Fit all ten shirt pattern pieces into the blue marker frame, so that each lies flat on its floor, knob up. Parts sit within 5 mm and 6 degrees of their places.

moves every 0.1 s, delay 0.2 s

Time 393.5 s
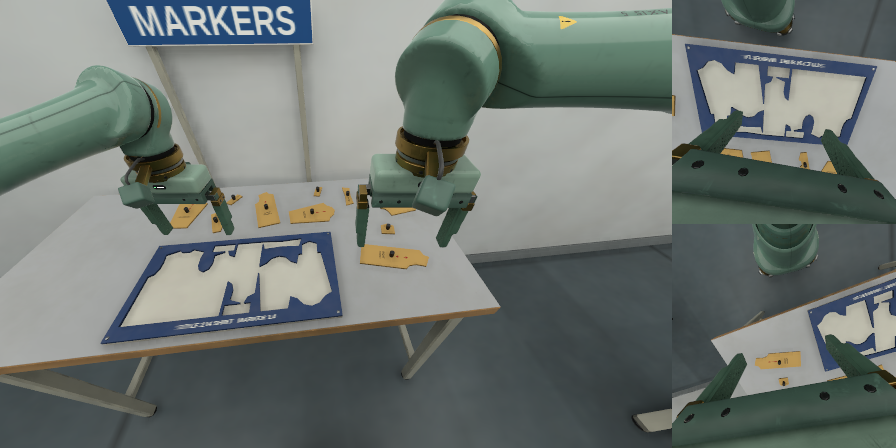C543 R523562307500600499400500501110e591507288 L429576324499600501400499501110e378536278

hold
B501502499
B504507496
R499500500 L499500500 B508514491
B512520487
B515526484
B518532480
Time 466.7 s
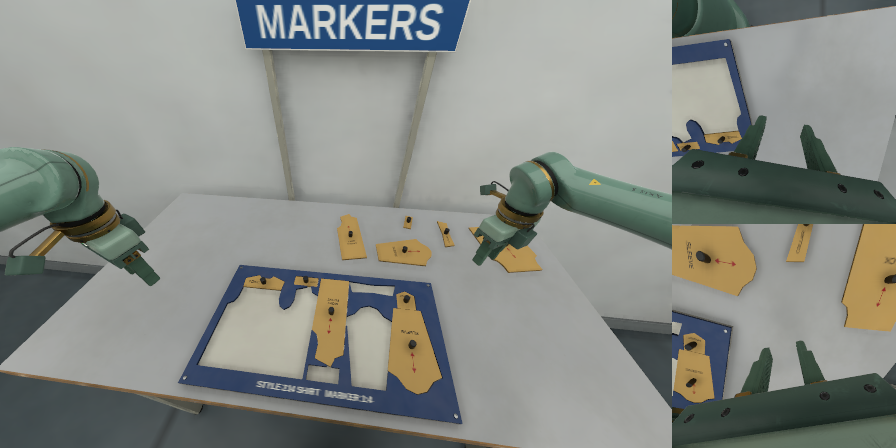C543 R583606331500600501592500540034e621545270 L400593312500600501410499544049e362546252

B500486564
B500488557
B500490549
B500492540
B500494529
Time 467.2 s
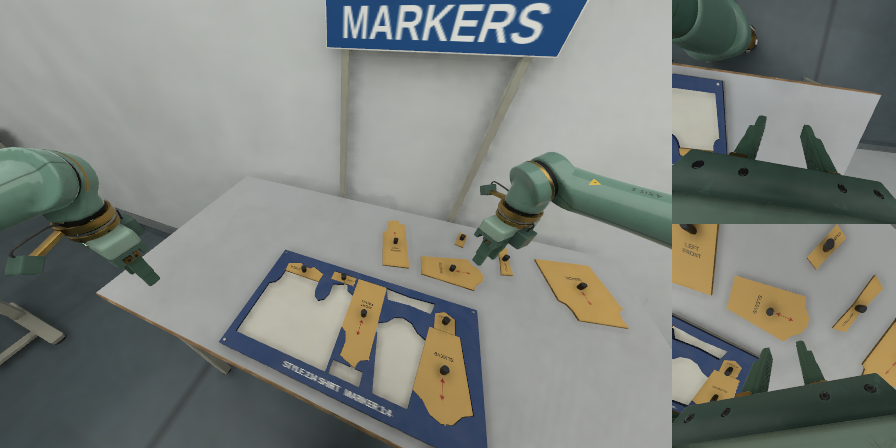C543 R583606331500600501592500540034e621545270 L400593312500600502410499544049e363546252

B500496518
B500498508
hold
hold
hold
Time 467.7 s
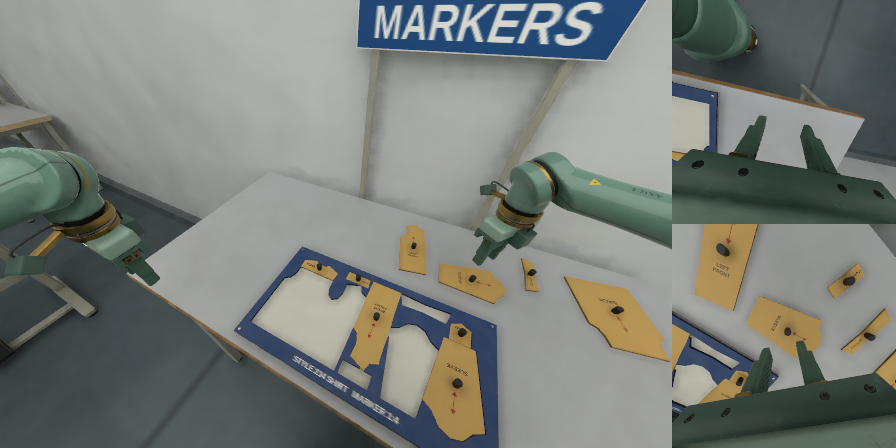C543 R583606331500600501592500540034e621545270 L400593312500600501410499544049e362546252

R500500500500501500500
R501500500500503500500
R501500499501504500500
R502500499501506500500
R502502500500508500503
R503508499500510500500
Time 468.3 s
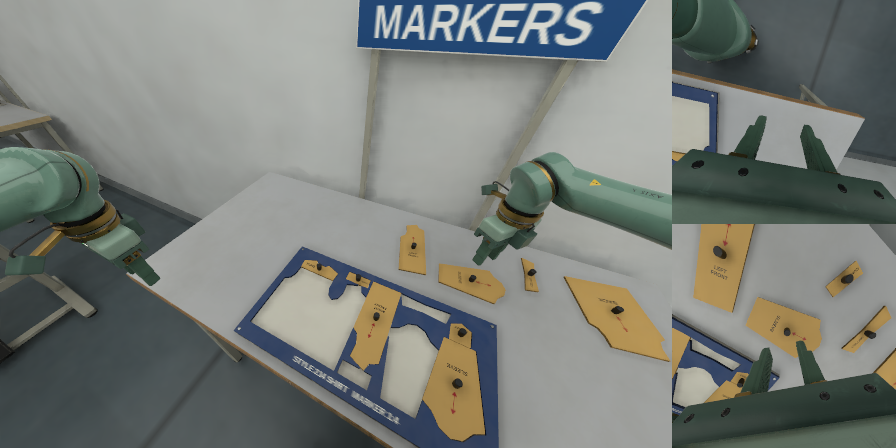C543 R584607331500600501594500535034e622545270 L400593312500600501410499544049e363546252

R503513499500511500500
R502518499500510500500
R501521500500509500500
R501519500500507500500
R501515499500504500500
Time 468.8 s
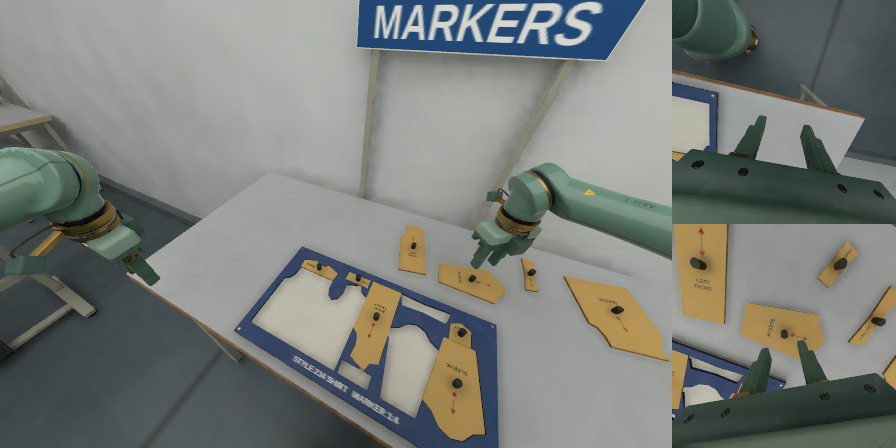C543 R585614331500600501599500517037e621549270 L400593312500600501410499544049e362546252

R501509499500502500500
R500504499
R499501499501501500500
hold
R500500500500500500500
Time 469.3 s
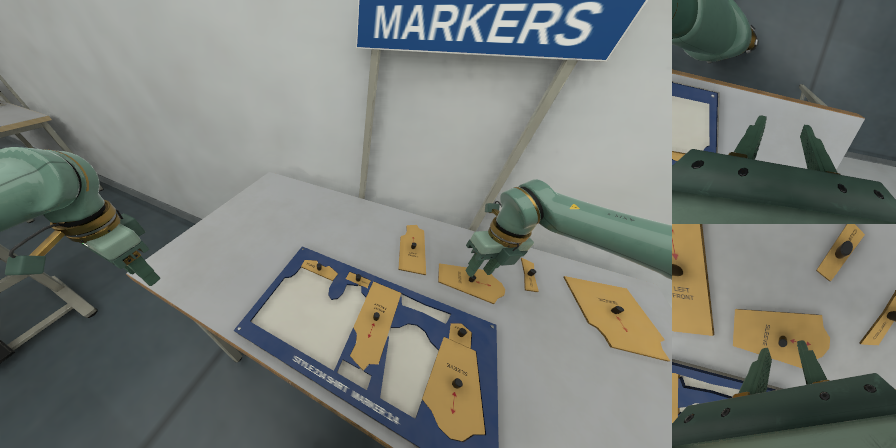C543 R585620331500600501599500511037e621551269 L400593312500600501410499544049e362546252

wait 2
R500499499
hold
R500500500
R500503500
R500507500500500500495
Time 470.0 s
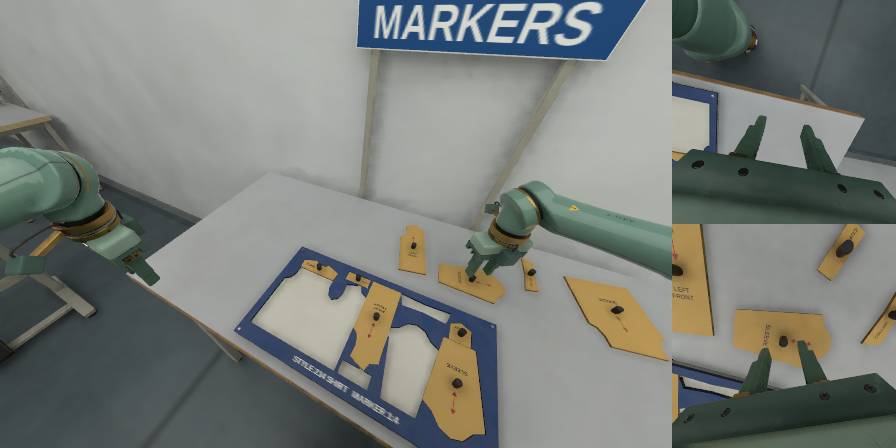C543 R585620331500600501599500510037e621551270 L400593312500600501410499544049e362546252

R500510500
R500513500500500500491
R501513500
R500511500500500500489
R500507499
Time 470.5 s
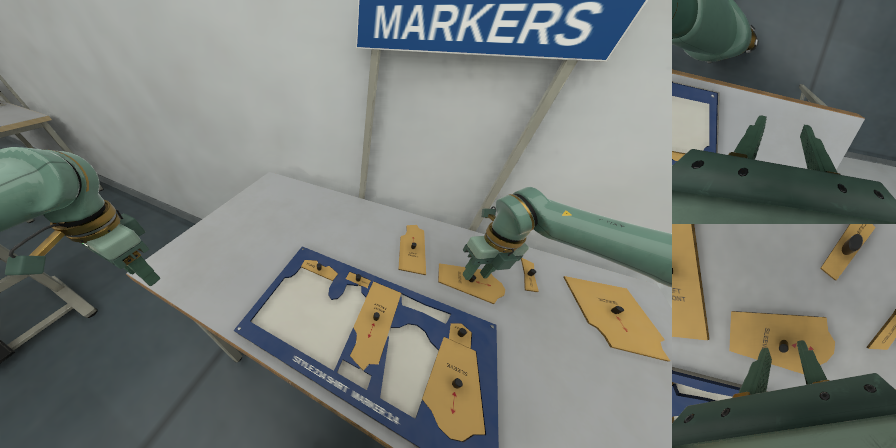C543 R585624331500600501599500510037e620553270 L400593312500600501410499544049e362546252

R500504500
hold
hold
R500499499501500500474
hold
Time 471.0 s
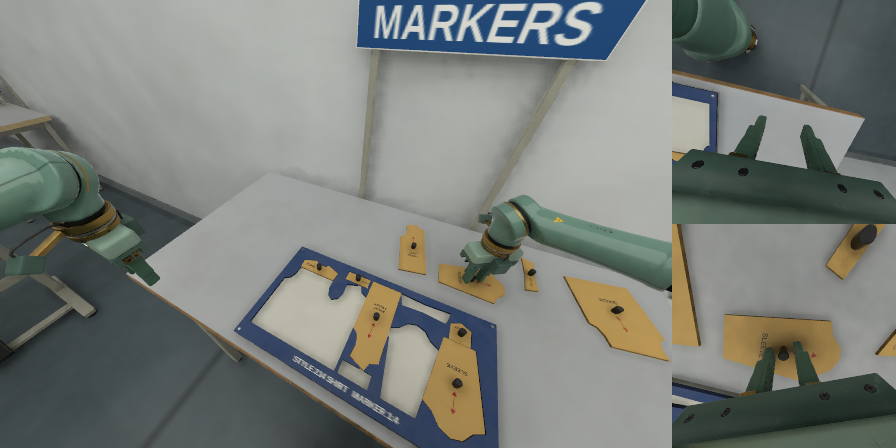C543 R585628332500600501599500510026e619555270 L400593312500600501410499544049e362546252

R500499500500500500500
hold
hold
hold
hold
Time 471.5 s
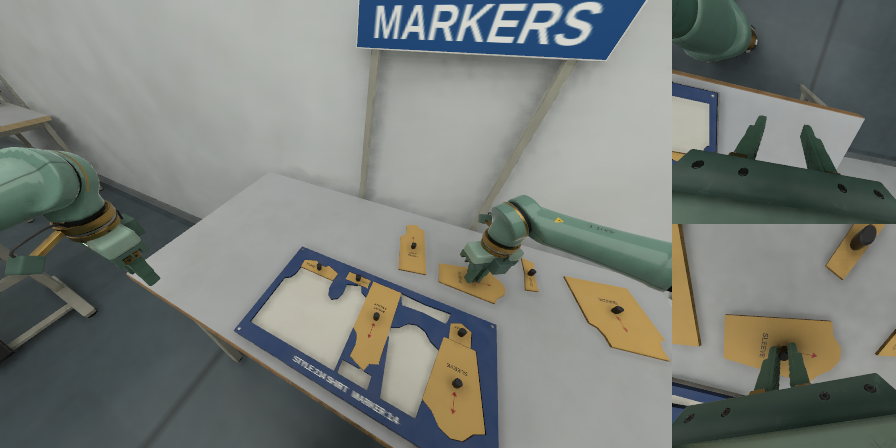C543 R585628332500600501599500510012e619555270 L400593312500600501410499544049e362546252

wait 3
R500497500
R499495500
R499489499
R500483499
R500480499
R499481499499499501500
R497486497499497501500
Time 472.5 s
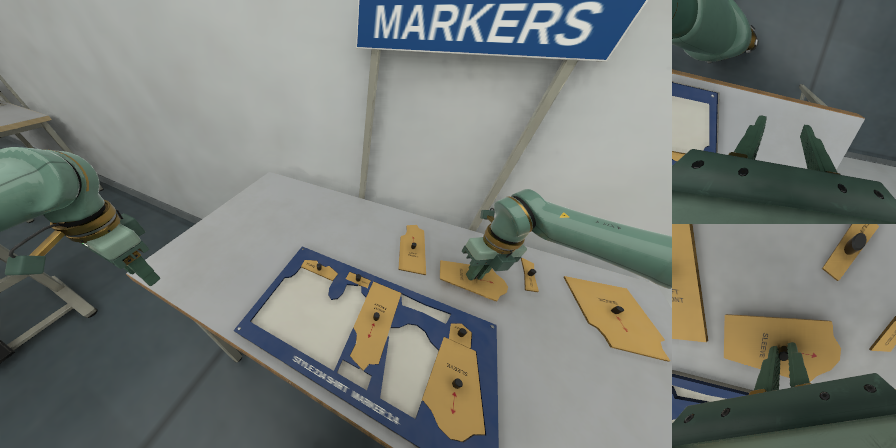C543 R585623332500600502599500510012e620552270 L400593312500600501410499544049e362546252

R494492493500494500500
R489496489500491500500
R485498486500489500500
R481499483500486500500
R479499480500484500500
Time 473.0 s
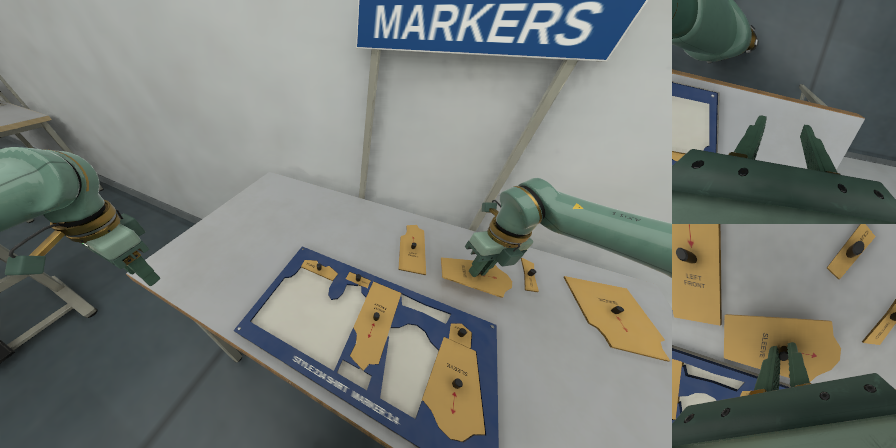C543 R581617328499600501598501521012e622550269 L400593312500600501410499544049e362546252

R478500479500483500500
R478500479500482500500
R477499480499482500500
R477499480499483501500
R478499480500483501500
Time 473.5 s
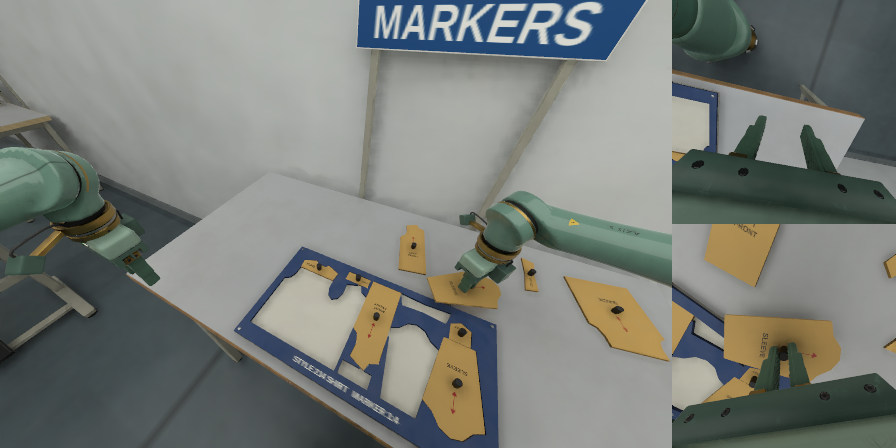C543 R570618317500600502586500551012e622550268 L400593312500600501410499544049e362546252

R478499479500483500500
R478500478500483500500
R478500478499483500500
R478499479499482500500
R478498480500482500500
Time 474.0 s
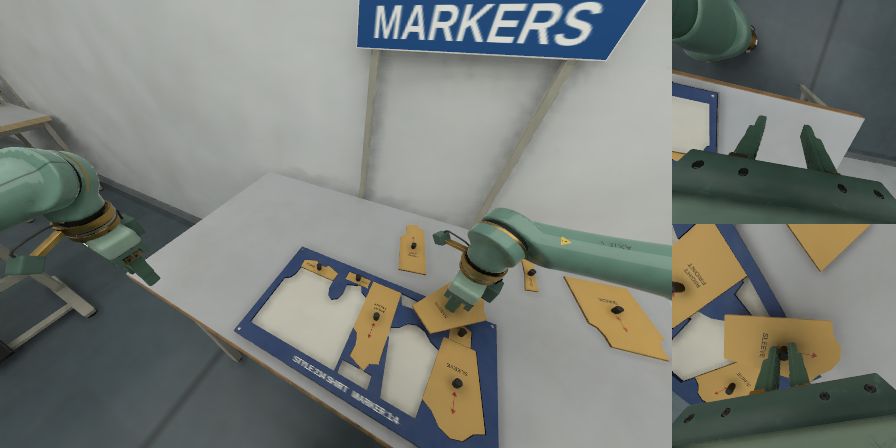C543 R558618305499600501564500577012e620551271 L400593312500600501410499544049e363546252

R477498480500483501500
R477499479500483501500
R477500478500483500500
R477499478500483500500
R479499479499483500500
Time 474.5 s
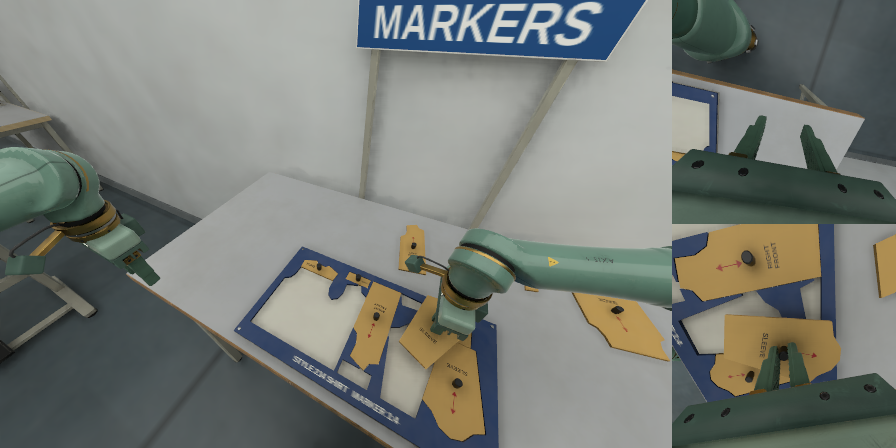C543 R546617293498600501535500594012e614552277 L400593312500600501410499544049e362546252

R481499481499485500500
R484500485500488500500
R487501488500490500500
R491504493500493501500
R494507496
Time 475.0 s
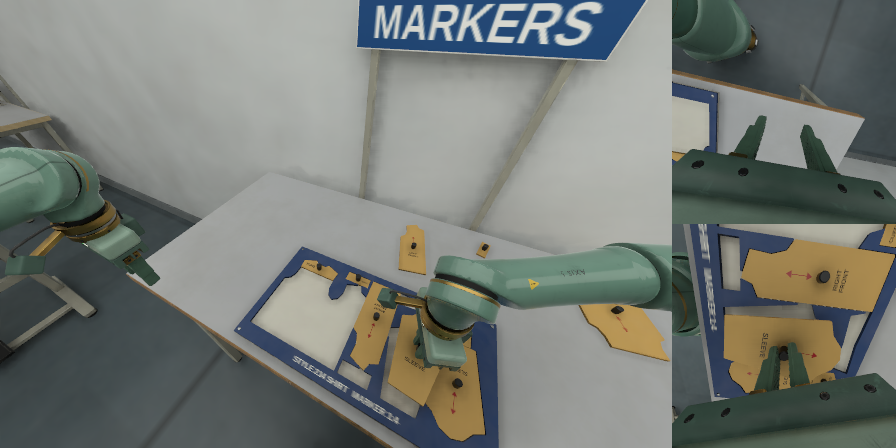C543 R536617283499600500508500600012e606553285 L400593312500600501410499544049e363546252

R498509498500499500500
R500509499
R500508500
R500506501
R500504500
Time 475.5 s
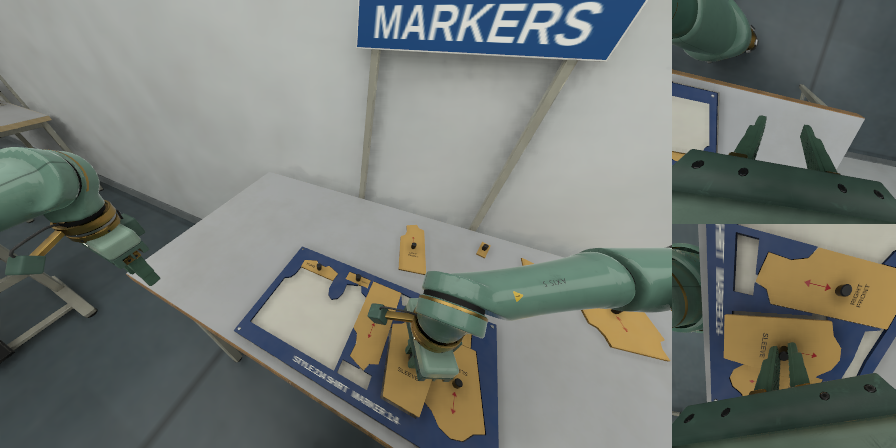C543 R534622282499600500502500600012e605556285 L400593312500600501410499544049e363546252

R500502499
hold
hold
R500500500
R500501500
R500502500
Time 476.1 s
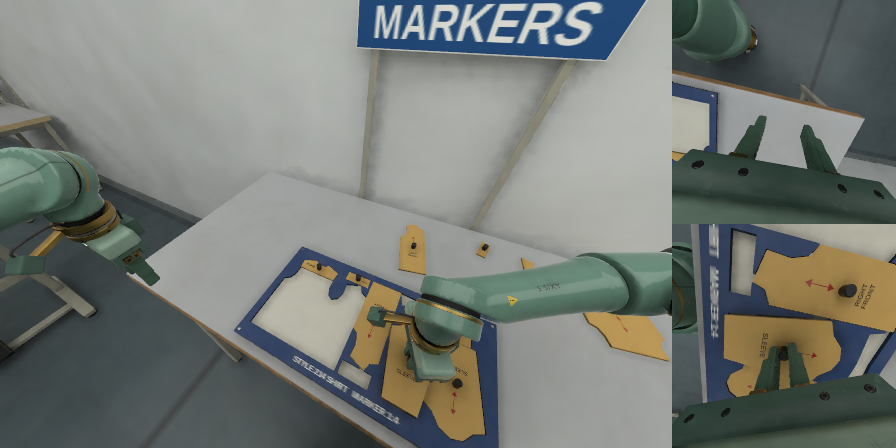C543 R534624282499600500502500600012e605557285 L400593312500600501410499544049e363546252

R500502500
hold
hold
hold
R500499499
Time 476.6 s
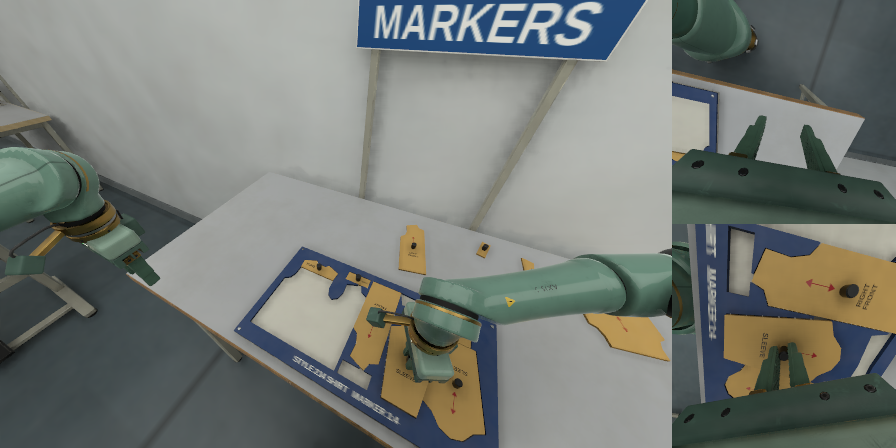C543 R534625282499600500503500600012e605557285 L400593312500600501410499544049e363546252

hold
R499500500
R499502500
R500503500
R500503499
R500503499
R500501500
hold
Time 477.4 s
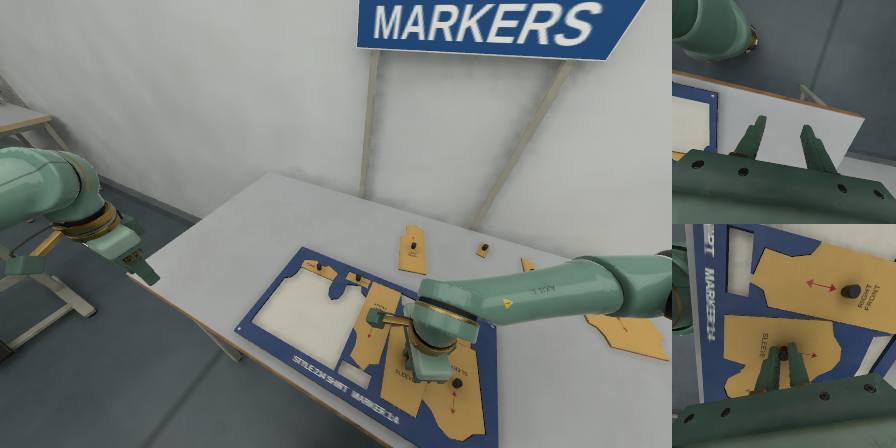C543 R533626282499600500503500600012e604558285 L400593312500600501410499544049e362546252

hold
R500500499500500500515
hold
hold
hold
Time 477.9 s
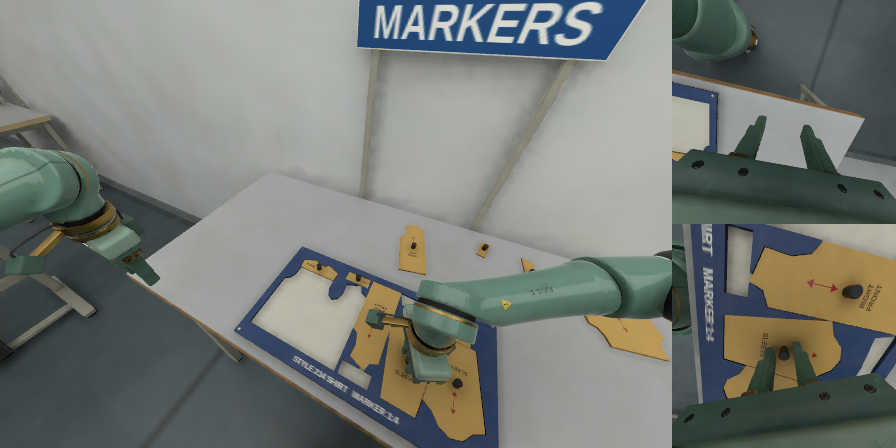C543 R534626282499600500503500600027e604558285 L400593312500600501410499544049e363546252

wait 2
R501498500
R501496500
R500491500
R499487500
R501485501
R503485502
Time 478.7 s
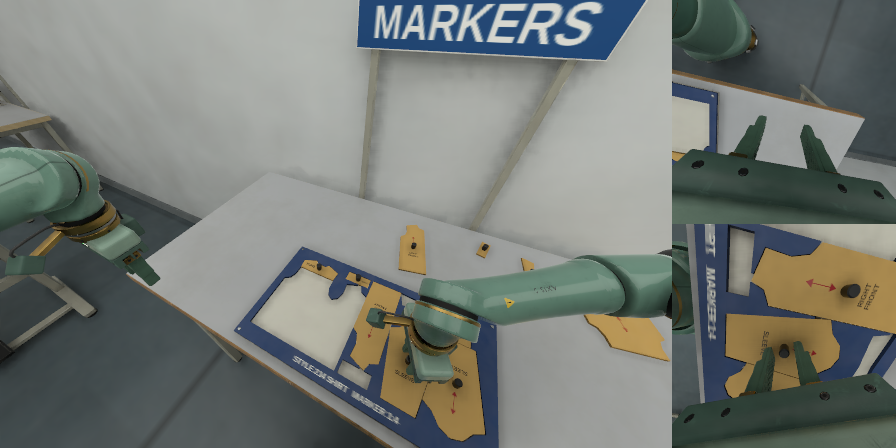C543 R534624282498600500503500600027e605556285 L400593312500600501410499544049e362546252

R507488507500501500500
R512492512500502500500
R518496518500503500500
R523498524500504500503
R527500528500504500500
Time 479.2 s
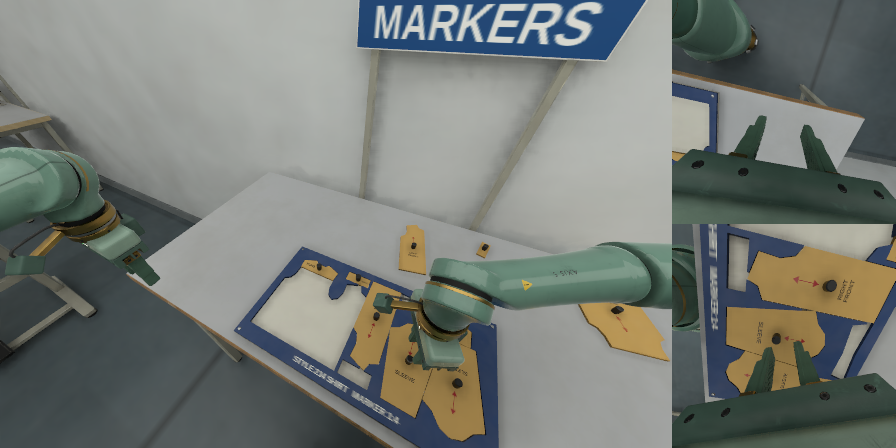C543 R538617286498600500505500600027e610552282 L400593312500600501410499544049e363546252

R530500530500504500500
R531500531500505499500
R531500531500505499500
R532501530501504500500
R532500530501504500503
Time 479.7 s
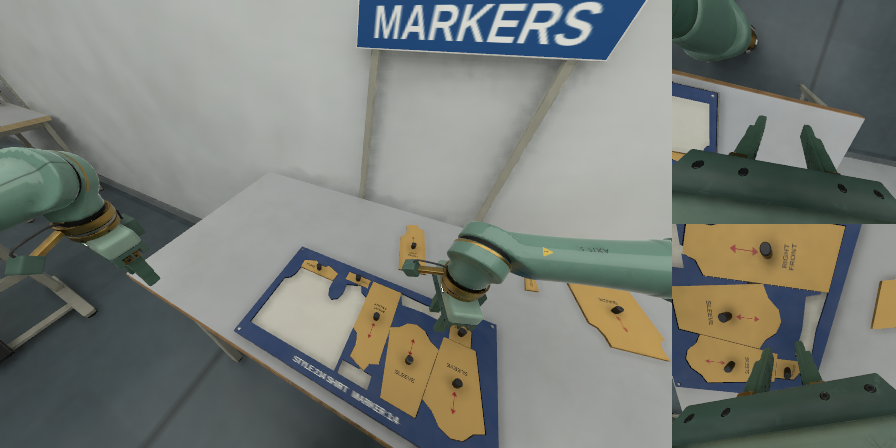C543 R552617301499600500512501599030e617549276 L400593312500600501410499544049e362546252

R532500530500505500500
R531500530500505500500
R531499531501505499500
R530499532501505499500
R531500531501505500500
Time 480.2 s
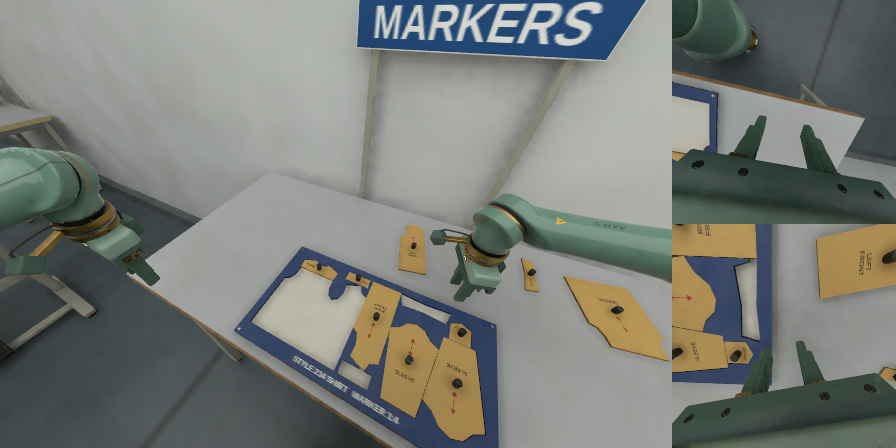C543 R571618320498600499522501598033e620547272 L400593312500600501410499544049e363546252

R532500529501504500503
R531499528500504499500
R530499529500505499500
R530499531501505499500
R529500531501504500500
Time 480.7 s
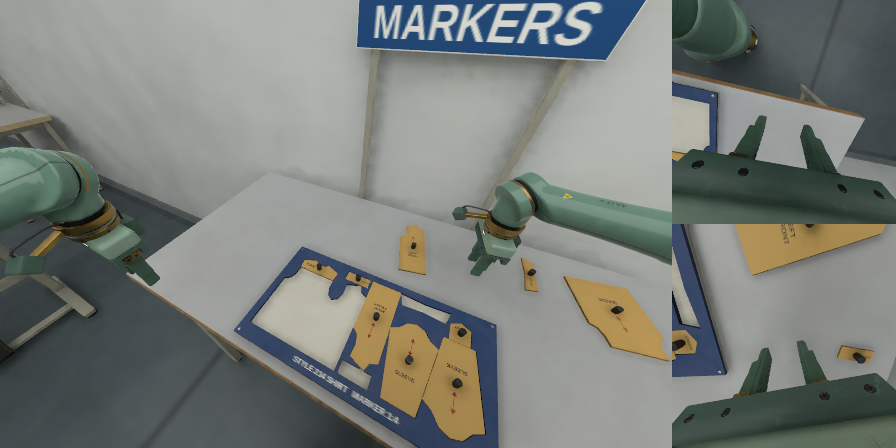C543 R588618337498600499530501595036e617546276 L400593312500600501410499544049e362546252

R529501530501504500500
R528502528500504499500
R523502523500504499500
R517503517501503499500
R511504511
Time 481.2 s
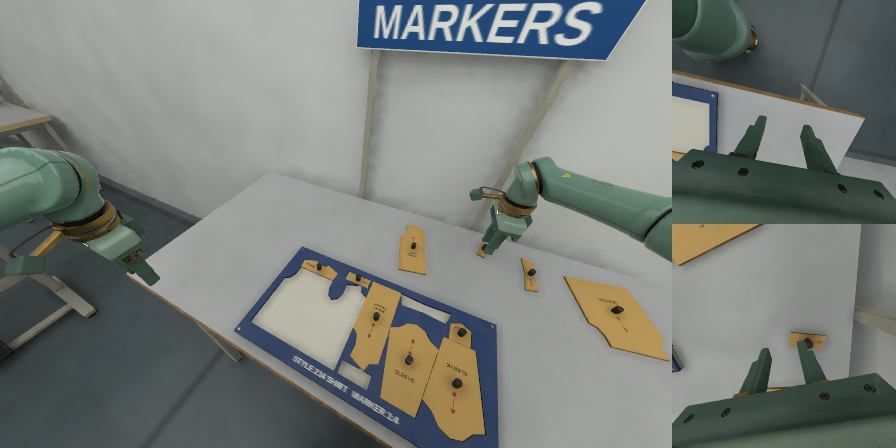C543 R604618353498600499538501592036e607548286 L400593312500600501410499544049e362546252

R506503506501501499500
R503502503
hold
R499500500
hold
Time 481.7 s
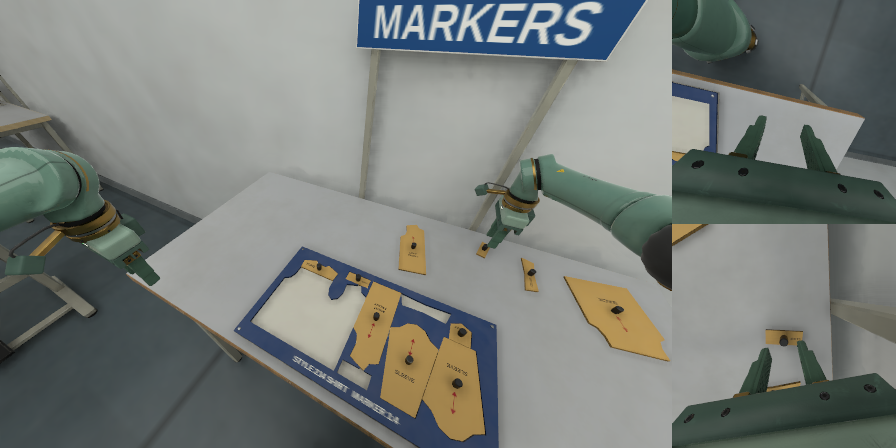C543 R609620358499600501541500591036e602549289 L400593312500600501410499544049e363546252

hold
hold
R500502499
R499505499500500500495
R499509500
R498512501500500500491
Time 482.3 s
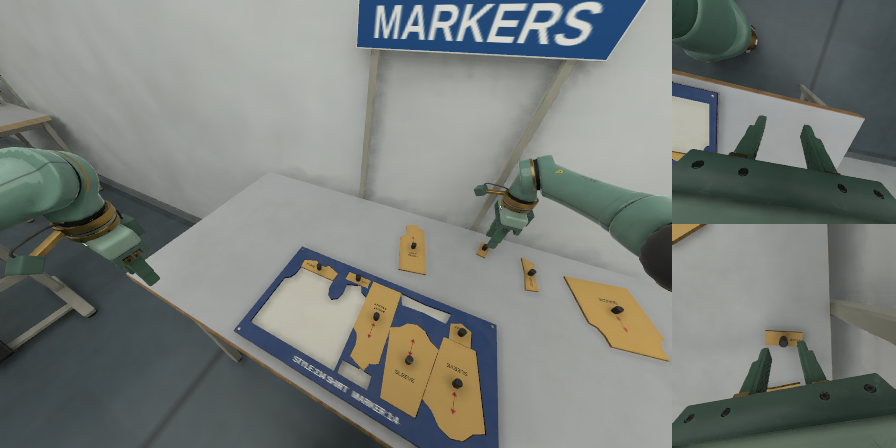C543 R608621358499600501541500591036e602550289 L400593312500600501410499544049e363546252

R499513500
R500512499
R501510499
R500506500
R500502500
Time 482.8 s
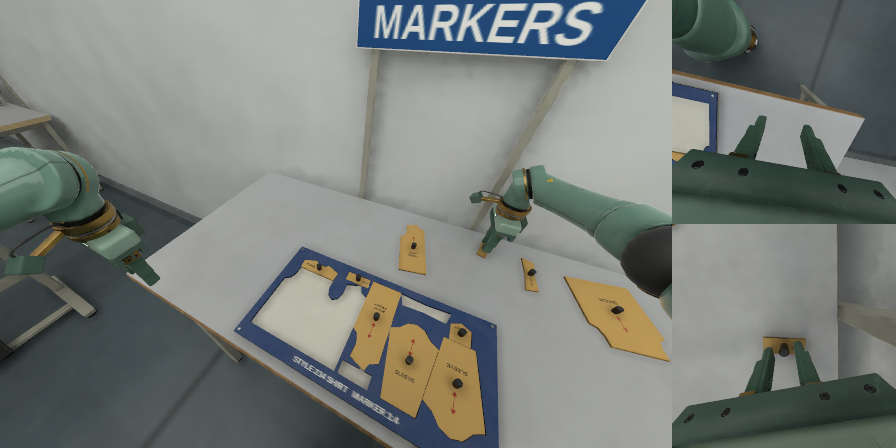C543 R608627358499600500541500591027e599554290 L400593312500600501410499544049e362546252

hold
R500500499500500500472
hold
hold
hold
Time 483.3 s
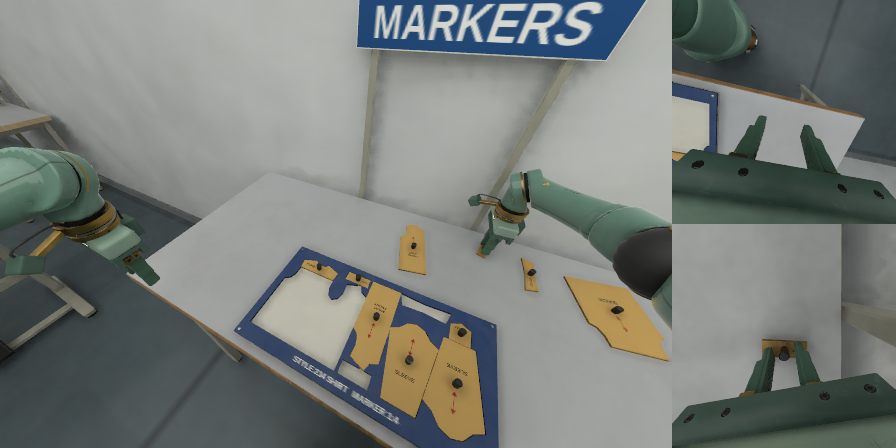C543 R608629358499600500541500591014e599554290 L400593312500600501410499544049e362546252

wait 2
R500497500
R500494500
R500487500
R500481499
R499478498
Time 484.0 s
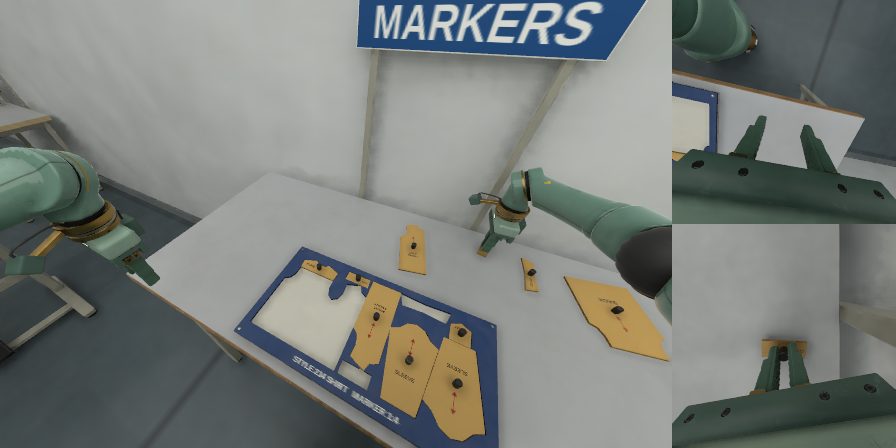C543 R608627358499600500541500591012e599554290 L400593312500600501410499544049e362546252

R497479497499501500500
R493485494499502500500
R490492491500504500500
R484497486500506500500
R478499482500508500500
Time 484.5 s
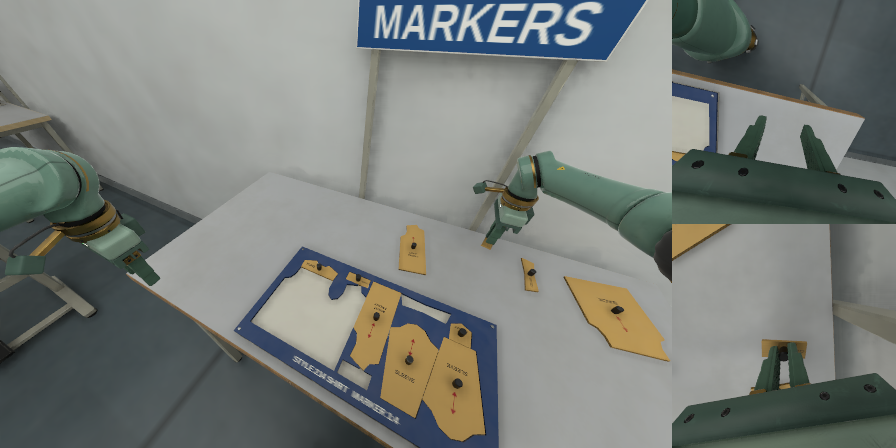C543 R605617355499600500544500590012e606547286 L400593312500600501410499544049e363546252

R474499479500510500500
R471499476500511501500
R470499476499511501500
R471499477499511501500
R471500477499511501500
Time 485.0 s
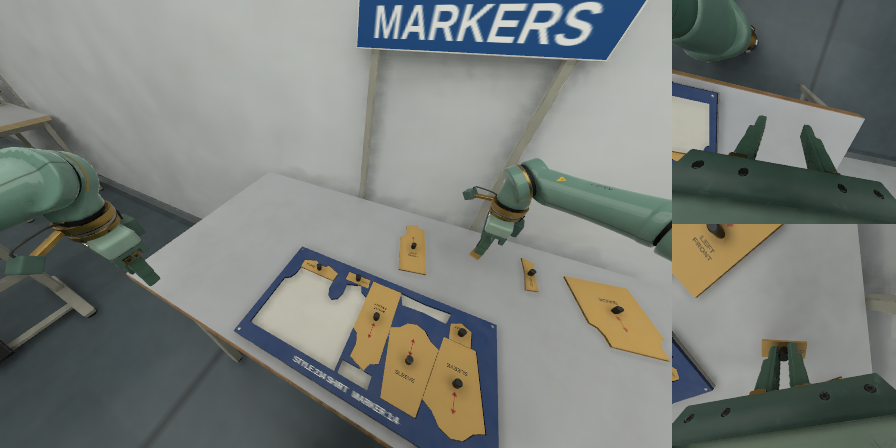C543 R590617344500600501560499580012e614547279 L400593312500600501410499544049e362546252

R471500476500511500500
R470499475500511500500
R469499475499511501500
R469500477499511501500
R470501478500511500500
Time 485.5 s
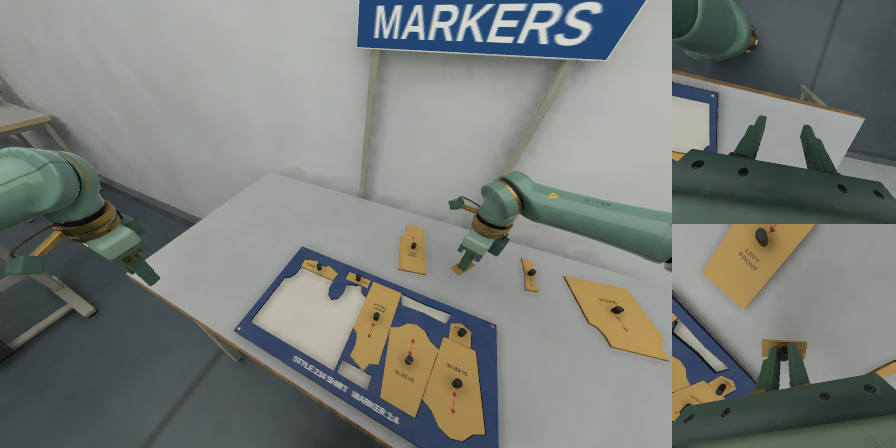C543 R574617331500600501576500566012e617548276 L400593312500600501410499544049e363546252

R471501478500511500500
R470500477500511501500
R470500476499511500500
R471499476499511500500e492503508
R471499477500511500500e492502508
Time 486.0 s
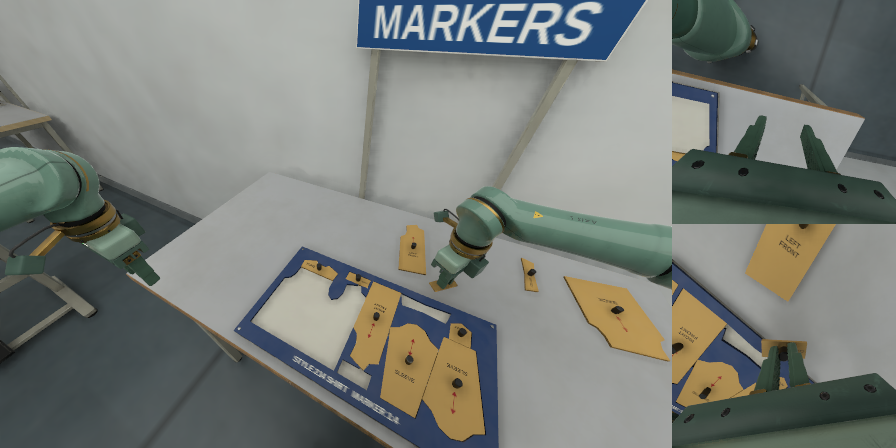C543 R558617320500600501587500550012e616550276 L400593312500600501410499544049e362546252

R471498477500511500500
R471499476499511501500
R470500475500511501500
R469500475500511500500
R469500475500511500500
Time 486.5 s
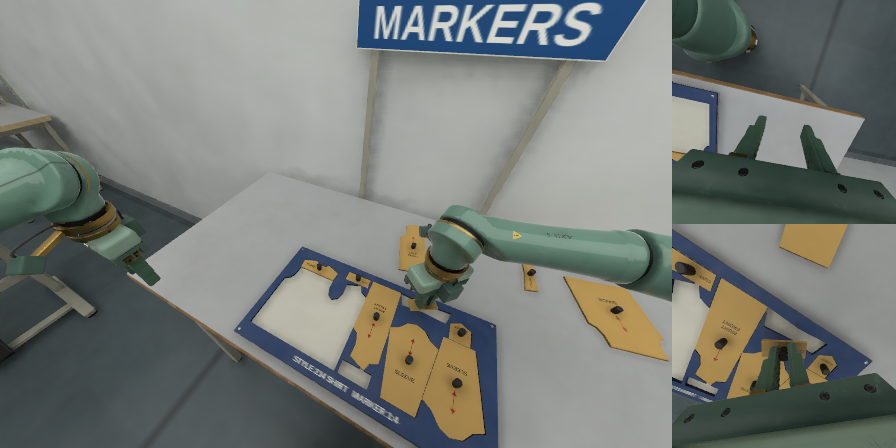C543 R540617306500600501596500528012e609554282 L400594312500600501410499544049e363546252

R470500476500511500500
R471499476500511500500
R471499476499511500500
R471499477499511500500
R470500477500511500500
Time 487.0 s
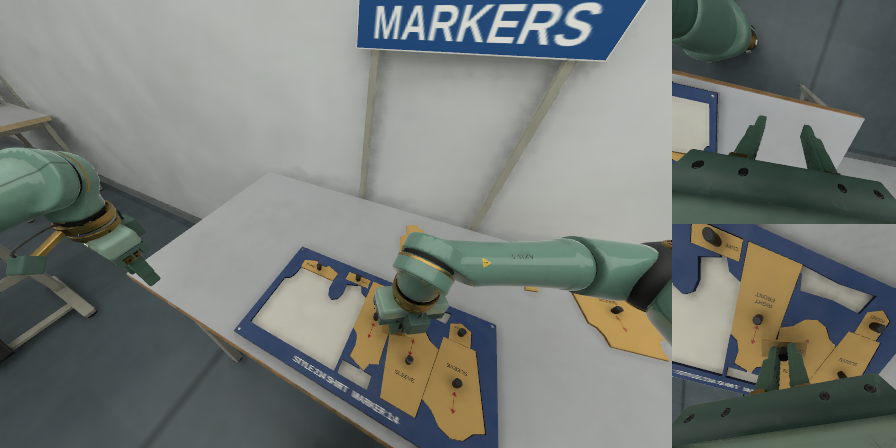C543 R523617293500600501600500506012e597560290 L400594312500600501410499544049e363546252

R470501477500511501500
R473501478500510501500e470506511
R477502481500508500500e472501510
R483504486500506500500e478501507
R488507489500505500500e486500505
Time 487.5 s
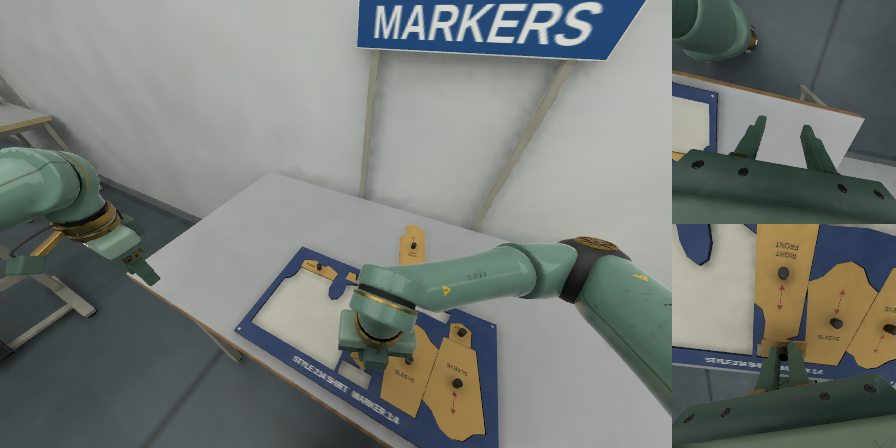C543 R507617281501600501599500487012e580564296 L400593312500600501410499544049e363546252

R493510494e492502502
R497511498500501501500
R499510499
R501508499500500500500e500500500
R500505499e499495502
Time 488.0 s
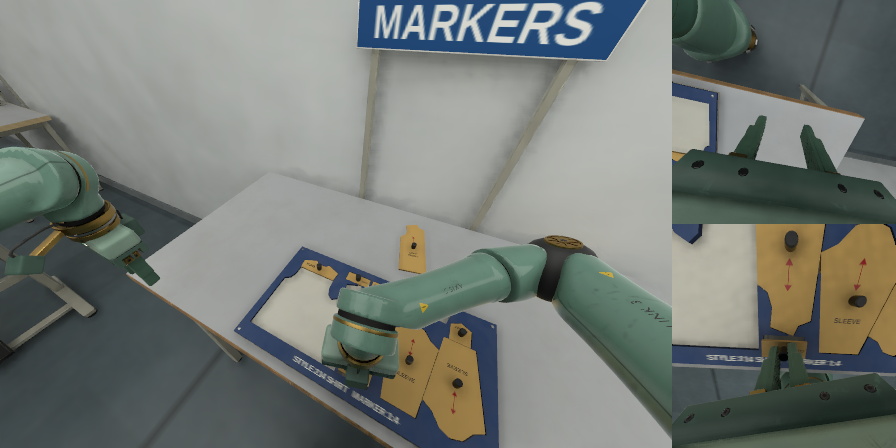C543 R504622278500600501598500482012e576566297 L400593312500600501410499544049e363546252

R500502500e499495502
Re500497501
hold
R500500499
hold
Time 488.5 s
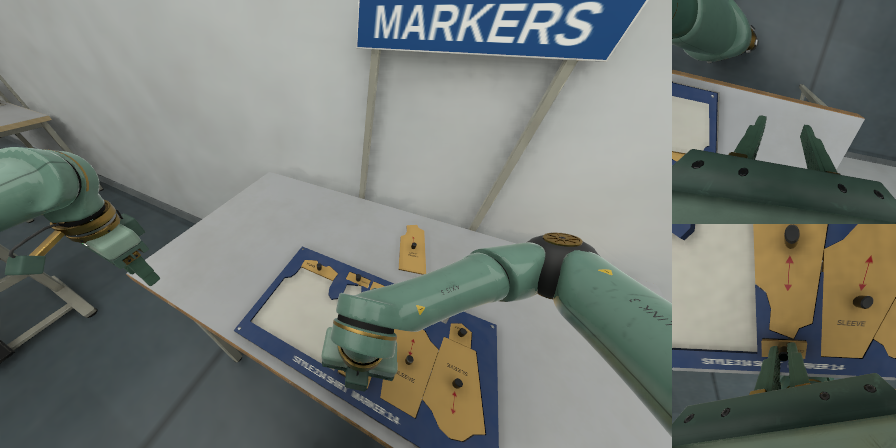C543 R504624278500600501598500482012e575565297 L400593312500600501410499544049e363546252

hold
hold
R500500500
hold
R500500500
R500501500
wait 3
R500500500500501500500
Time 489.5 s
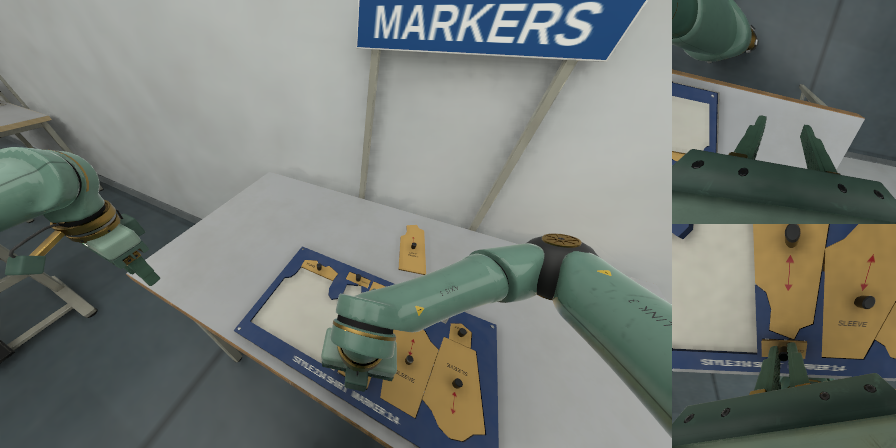C543 R504625278500600501598500482012e575565297 L400593312500600501410499544049e363546252

hold
R500501499
R500502499
R500502500
R500502500
R500503500
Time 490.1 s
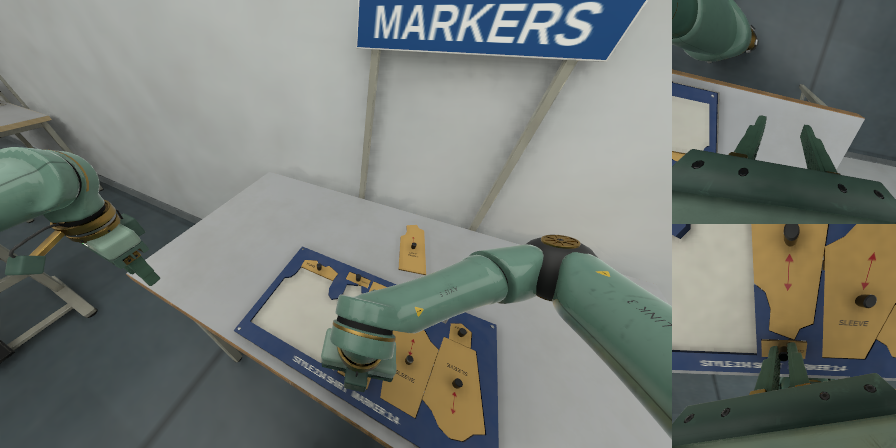C543 R504625278500600501598500481012e575566297 L400593312500600501410499544049e363546252

hold
R500501499
hold
hold
hold
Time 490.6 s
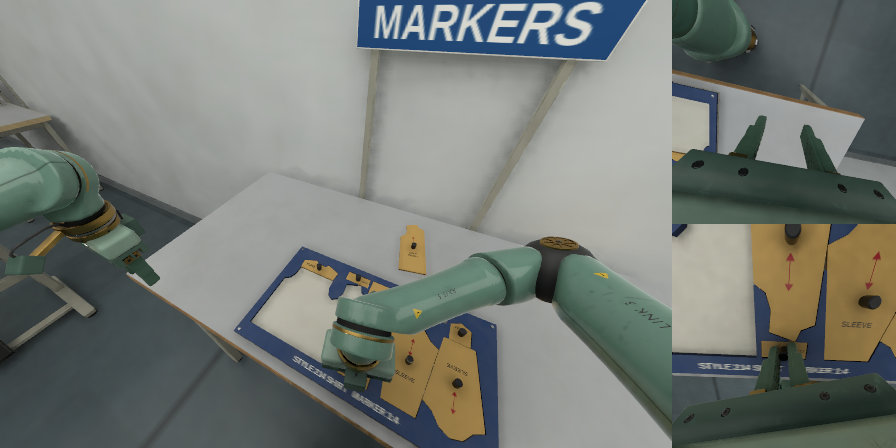C543 R504627278500600501598500481012e575566297 L400593312500600501410499544049e363546252

hold
hold
R501501499
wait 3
R500501499500500500515
R500501499500500500510
hold
R500500500
hold
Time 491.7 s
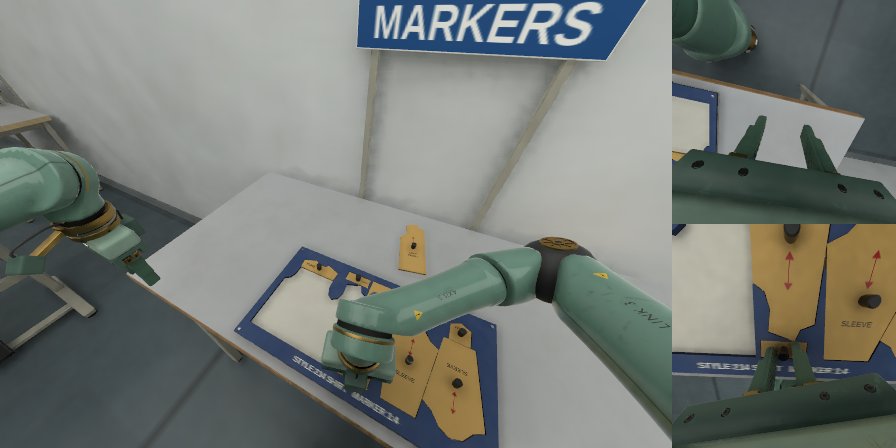C543 R504627278500600501598500481022e575566297 L400593312500600501410499544049e363546252

hold
R500499500
R500496500
R500490500
R500485500
R501483500
R502484501500499500500
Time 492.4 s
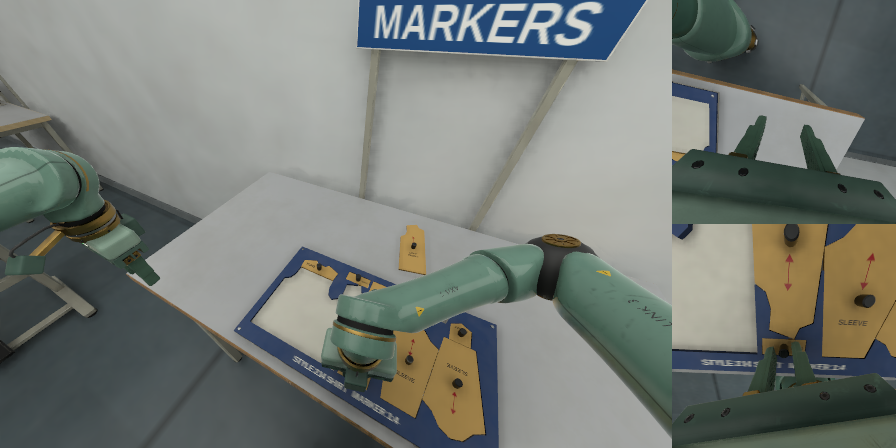C543 R504624278500600501598500481022e575565297 L400593312500600501410499544049e363546252

R507488503500498499500
R513493505500497500500
R522497510500495500500
R529499514500493500503
R535500516500491500500
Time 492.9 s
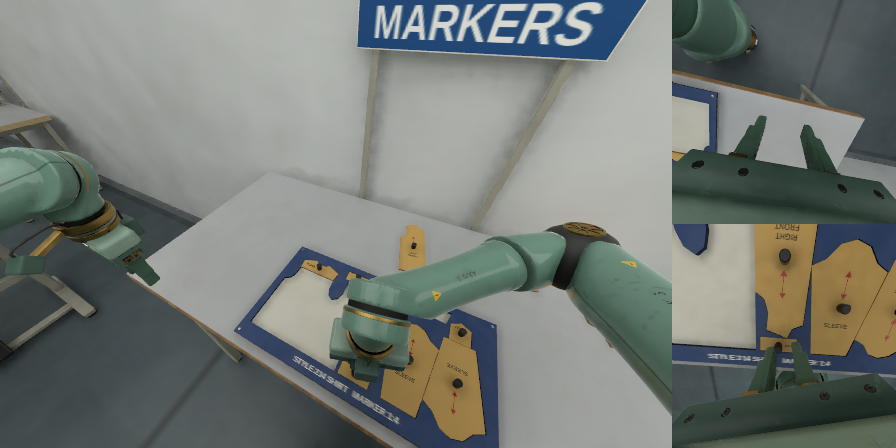C543 R510618281500600501599500486022e582559297 L400593312500600501410499544049e363546252

R539500517500490500500
R540499517500490500500
R540499517500491499500
R540499518500490499500
R539499519500490500503
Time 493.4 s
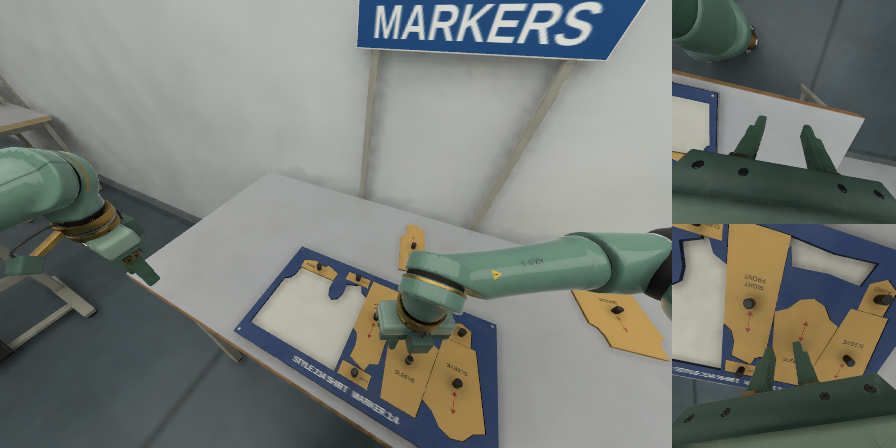C543 R528617289500600501600500503025e600553290 L400593312500600501410499544049e362546252

R539500519500490500500
R539501518500490499500
R539500518500490499500
R539500518500490500500
R540500519500490500500
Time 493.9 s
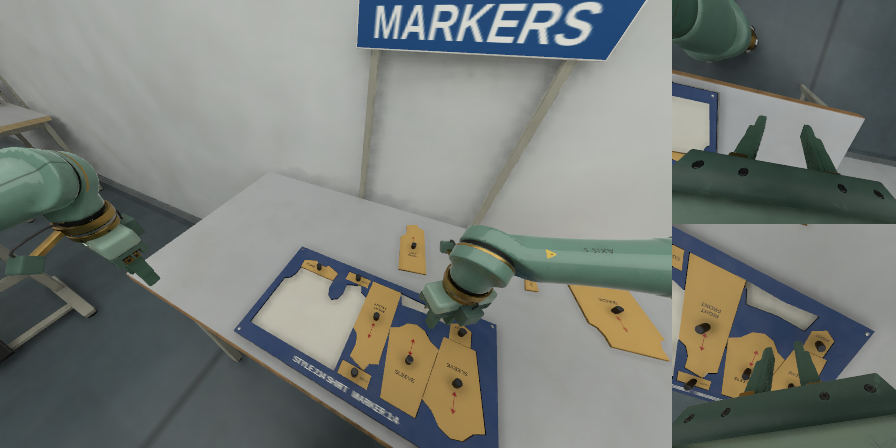C543 R553618300500600500597500524028e619546273 L400593312500600501410499544049e363546252

R541500519500490500503
R539501520501490500500
R539501520501490499500
R539500518500490499500
R540499517500490500500
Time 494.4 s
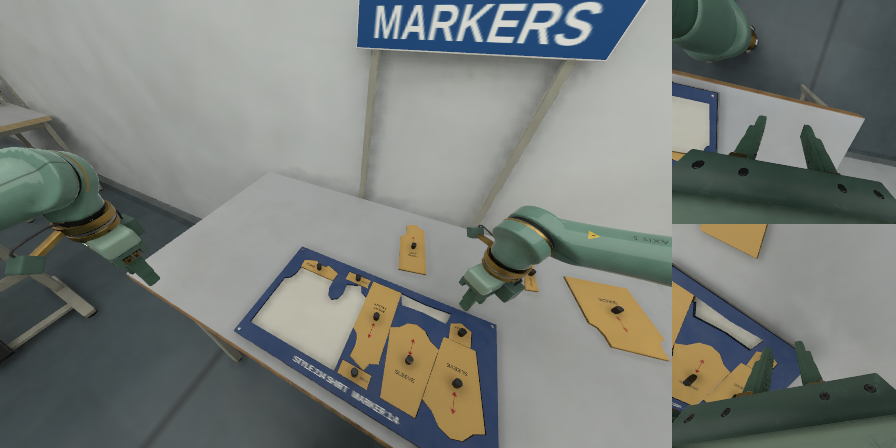C543 R575618311499600501591500543031e626543263 L400593312500600501410499544049e362546252

R540499517500490500500
R541498517501490499503
R541498518501490499500
R541499518500490500500e499496503
R541500519500490500500
